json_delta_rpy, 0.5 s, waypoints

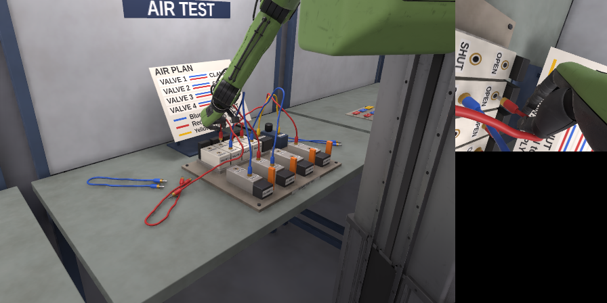R 123 -688 1001, -50 -67 -55, 86 -34 -38, 0, tips 20 38 125, 22 58 127, 6 33 91, -11 42 110. Base. Camera 321 382 1361, -19 -90 -39, -98 21 0

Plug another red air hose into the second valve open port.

{"arm": {"position": {"x": -1.2, "y": 1.2, "z": -2.9}, "rotation": {"roll": 0.1, "pitch": 0.0, "yaw": 0.1}, "thumb": {"thumb_x": -0.7, "thumb_y": 2.8, "thumb_z": -0.7}, "index": {"index_x": -0.3, "index_y": -3.2, "index_z": -0.9}, "middle": {"middle_x": 0.0, "middle_y": 0.0, "middle_z": 0.1}, "ring": {"ring_x": 0.0, "ring_y": -0.6, "ring_z": -0.3}}}
